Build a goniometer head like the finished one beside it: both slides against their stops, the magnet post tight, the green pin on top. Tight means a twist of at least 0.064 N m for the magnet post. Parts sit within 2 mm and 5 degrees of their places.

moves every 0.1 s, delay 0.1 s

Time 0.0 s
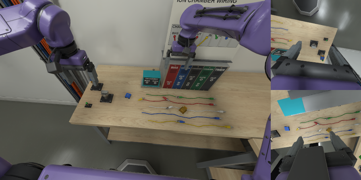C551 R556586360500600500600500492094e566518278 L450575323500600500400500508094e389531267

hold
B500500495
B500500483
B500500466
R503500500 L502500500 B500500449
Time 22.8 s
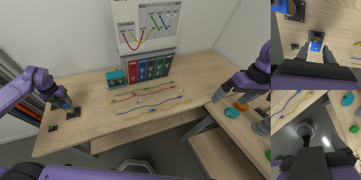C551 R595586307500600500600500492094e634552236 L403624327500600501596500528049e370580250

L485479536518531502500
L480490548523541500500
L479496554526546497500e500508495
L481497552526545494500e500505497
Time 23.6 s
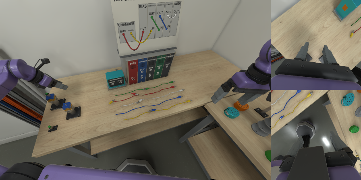C551 R595586307500600500600500492094e634552236 L393615357530587539580499440049e370577252

hold
L499500503
hold
L500500500500500500500
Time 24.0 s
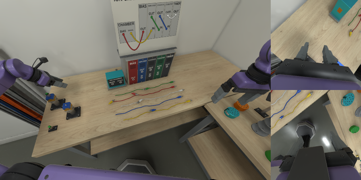C551 R595586307500600500600500492094e634552236 L392615359534585541576500435049e370575253

L500500500
hold
B502500497
B509500485
B519499467
R502501502 L502501503 B528499449
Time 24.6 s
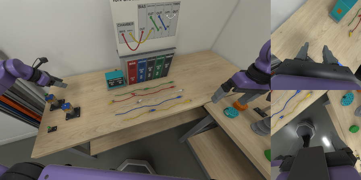C550 R595586307500600500600500492094e634552237 L392615359535585541576500435049e371576254

B534498441
L503501504 B535498440
B530498446
B522499462
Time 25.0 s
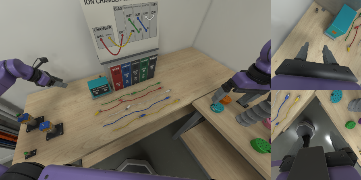C551 R595586307500600500600500492094e634552234 L392616359534585540576500435049e371575256

L499498496 B511500481
R498498497 L497498496
L497499496
R498499499
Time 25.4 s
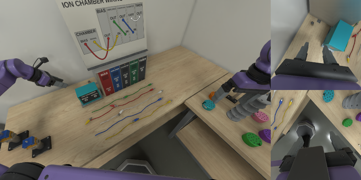C551 R595586307500600500600500492094e634552236 L392615359534585540576500435049e370575253

hold
hold
hold
hold
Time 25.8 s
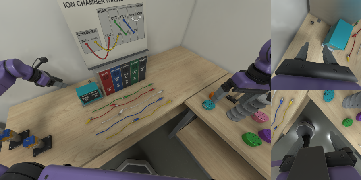C551 R595586307500600500600500492094e634552236 L392615359534585540576500435049e370575252

hold
hold
hold
L502503507
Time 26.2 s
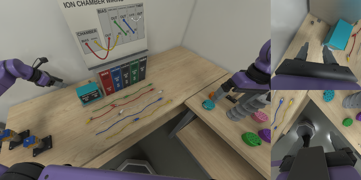C551 R595586307500600500600500492094e634552236 L392615359534585540576500435049e370575253

L505508515
L508514526
L511519535
L513522541
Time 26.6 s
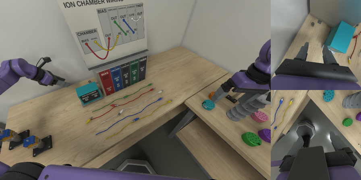C551 R595586307500600500600500492094e634552236 L394619365535585540576500435049e373564262

L514524542
L515526537
L516528532
L517529527
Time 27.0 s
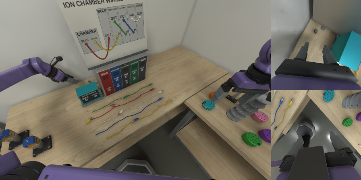C551 R595586307500600500600500492094e634552236 L399628379535585539576499435049e381559278

L516528523
L514524518
L511518513
L506510508
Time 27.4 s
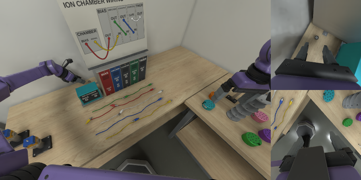C551 R595586307500600500600500492094e634552236 L404636387535585540576499435049e386562285

L502504503
hold
hold
hold
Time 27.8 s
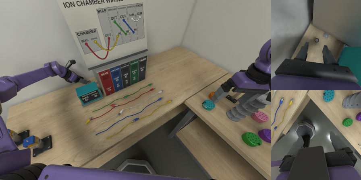C551 R595586307500600500600500492094e634552236 L406639389535585540576500435049e387563288

L504505504
L508511508
L512517512
L513519513
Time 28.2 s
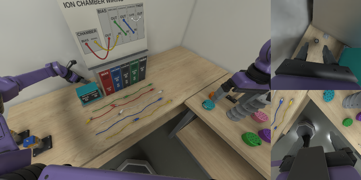C551 R595586307500600500600500492094e634552236 L407641390535585540576500435049e389564289

L512517513
L509514511500499501500
L506508507
hold
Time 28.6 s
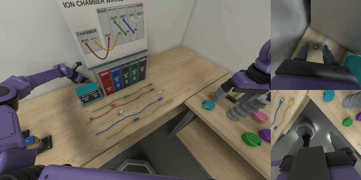C551 R595586307500600500600500492094e634552236 L412647395534585540576500435049e394568295

hold
L500500499
hold
L500500500500500500460
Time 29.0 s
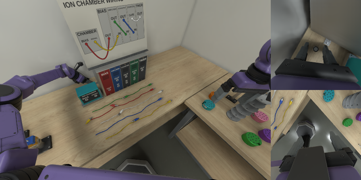C551 R595586307500600500600500492094e634552236 L412648395534585540577500436049e394568296

L500500500500500500460
L500500500500500500465
hold
hold
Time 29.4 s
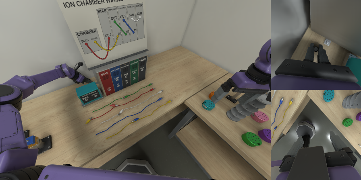C551 R595586307500600500600500492094e634552236 L412648395534585540577500436017e394568296

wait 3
L499499499
L496493496
L492485492
L487477486
L483471480
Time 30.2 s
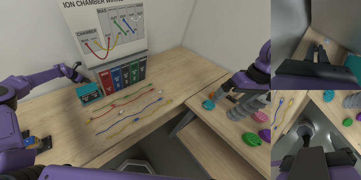C551 R595586307500600500600500492094e634552236 L410645393534585540577500436017e393567294

L480466476
L479461475
L480458473500499499500
L481456471499496499500
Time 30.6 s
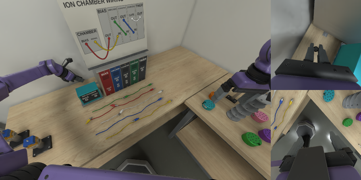C551 R595586307500600500600500492094e634552236 L403632385533585541577501436017e385561284

L484460464499484500500
L489465458498471500500e472511442
L497474455499461500500e473535440
L502480456499455500500
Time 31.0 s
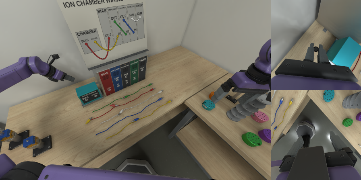C551 R595586307500600500600500492094e634552236 L397617370520585549592500462017e373563260

L504484459500454500500e490557468
L502486462500455500500e496538479
L499488467500462500500
L499491474500471501500
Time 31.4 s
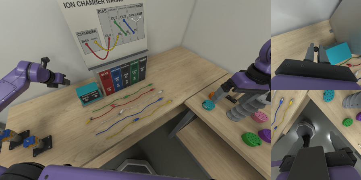C551 R595586307500600500600500492094e634552236 L398612355493585553599499515017e370580250

L499494484500482501500
L499498492
L499500498499497500500
hold
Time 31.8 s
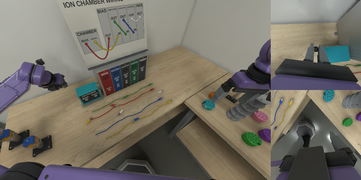C551 R595586307500600500600500492094e634552236 L398610351484584551595500530017e370580249

hold
hold
B498500505
B493500518
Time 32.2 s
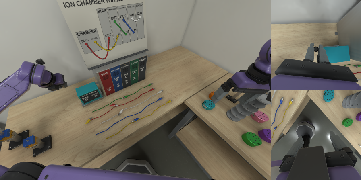C551 R595586307500600500600500492094e634552236 L398610351484585551595500531017e370580250

L499500499 B487500536
R498499498 L498499497 B481499553
R497498498 L497499496 B477499564
B476498566
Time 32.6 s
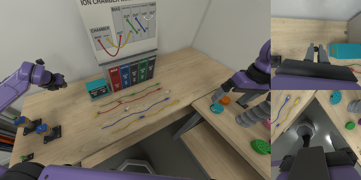C551 R594586307500600500600500492094e634552234 L397610351484585550595500531017e371580253

B478499561
B482499549
B488499531
R502501501 L502500502 B495500513
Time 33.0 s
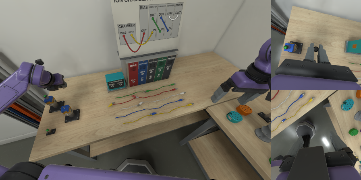C550 R594586307500600500600500492094e634551237 L398610351484585551595500530017e370581250

R502501501 L502500503
L502501503
hold
hold
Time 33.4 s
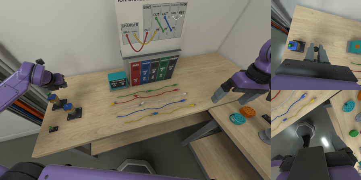C551 R595586307500600500600500492094e634551236 L398610351484585550595500531017e370580249

hold
hold
hold
L501501498500492500500
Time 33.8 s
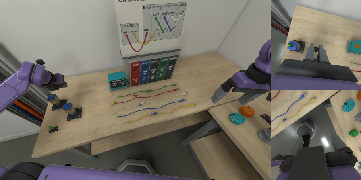C551 R595586307500600500600500492094e634552236 L398610351484585551595500531017e370580250

L501501494500483500500
L501502489500470500500
L501503486499459500500
L502504483499449500500
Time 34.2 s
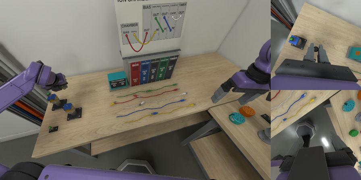C551 R595586307500600500600500492094e634552236 L398611349472585545585500553017e370577252

L504505480499444500500
L505505478500442501500
L506504476500441500500
L508504476500441500500
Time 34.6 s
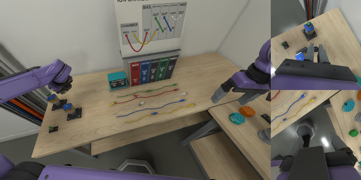C551 R594586307500600500600500492094e634551236 L399613341449585516531500595017e375559264

L509505476499441499500
L511505477499441499500
L512505478499442499500
L512505479500445500500
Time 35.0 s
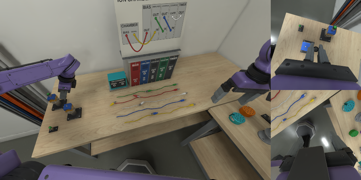C551 R595586307500600500600500492094e634552236 L403615333452585478458500591017e382552276

L511506482500451500500
L508509487500464500500
L505511492499478499500
L503509496500490500500
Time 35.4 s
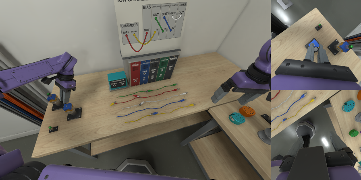C551 R595586307500600500600500492094e634552236 L407617327471585456416499554017e383556279

L501504499500496500500
hold
L500500500
hold
L500500499
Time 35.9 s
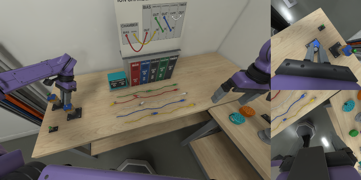C551 R595586307500600500600500492094e634552236 L407619326474585454413500549017e382558279

L499500498
L498500496
L497500495
L496499494
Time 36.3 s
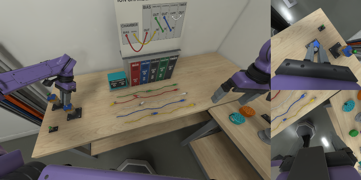C551 R595586307500600500600500492094e634552236 L406619325474585454413500549017e381558278

L496499494
L497501495
L499504497
L500506499
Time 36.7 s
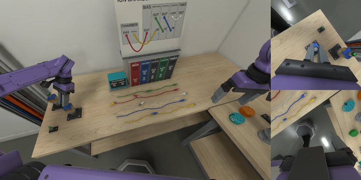C551 R595586307500600500600500492094e634552236 L405620324474585454413500549017e380558276

L500507500
L500507500
L500506500
hold
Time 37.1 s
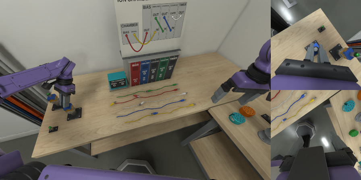C551 R595586307500600500600500492094e634552236 L405622323474585454413500549017e380559276

hold
hold
L500500501
hold
hold
hold
L500500500
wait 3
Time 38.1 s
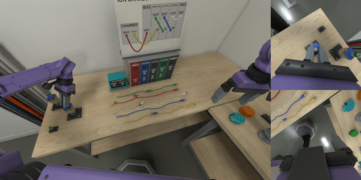C551 R595586307500600500600500492094e634552236 L405622324474585454413500549017e380559276

hold
L500500500500500500514
hold
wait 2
L500501500504499498500
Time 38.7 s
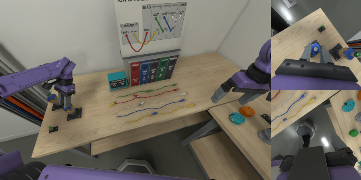C551 R595586307500600500600500492094e634552236 L405622324474585454413500549031e380559276

L500503501511498494500
L501505501521496489500
L501505502530495484500
L501504503533494483500
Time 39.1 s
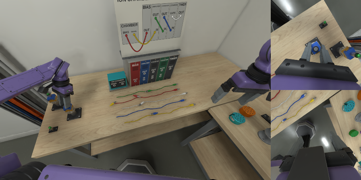C551 R595586307500600500600500492094e634551236 L406623324486595473411500545031e374567265

L501502503528495486500
L502501502519497491500
L502500502
hold
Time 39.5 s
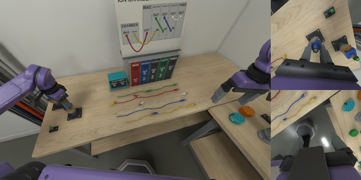C551 R595586307500600500600500492094e634552236 L406624325500600499409500541031e370575251

hold
hold
hold
hold
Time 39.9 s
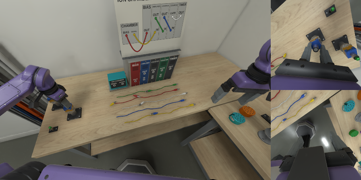C551 R595586307500600500600500492094e634552236 L406624325500600500409500541031e370576250

L500500500500500500469
hold
hold
hold
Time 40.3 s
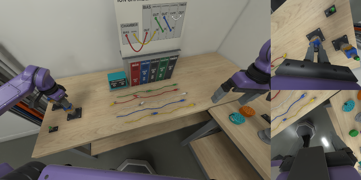C551 R595586307500600500600500492094e634552236 L406624325500600500409500541017e370576250

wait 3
L500501500
hold
hold
L500501500500512500500
L500501500500527500500
L500501500500546500500
L499501500500560500500
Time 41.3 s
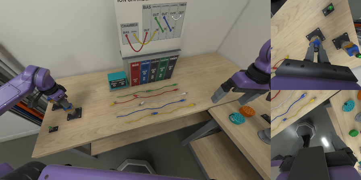C551 R595586307500600500600500492094e634552236 L406624325500600500415500553017e370576250

L499502500500568500500
L499502500500571500500
L499501500501571500500
L499501500501571500500
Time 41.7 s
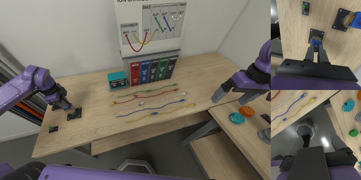C551 R594586307500600500600500492094e634552236 L406624325500600500479500598017e370576250

L499501500501571500500
L499501500500571500500
L499501500500571500500
L499502500500571500500
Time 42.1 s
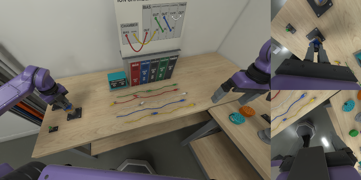C551 R594586307500600500600500492094e634552236 L406624325500600500572500570017e370576250

L500502500501571500500
L500501500501571500500
L500501501500571500500
L500501501500571500500
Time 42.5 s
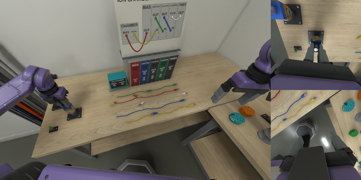C551 R595586307500600500600500492094e634552236 L406624325500600500600500499017e370576249

L500501501500571500500
L500501500501571499500
L500501500500571500500
L500501500500571500500
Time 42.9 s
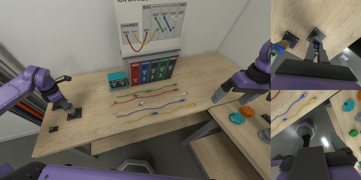C551 R595586307500600500600500492094e634552236 L406624325500600500552500415017e370576249

L500502500500571500500
L500501500500571500500
L500501500500571500500
L500501500500569500500
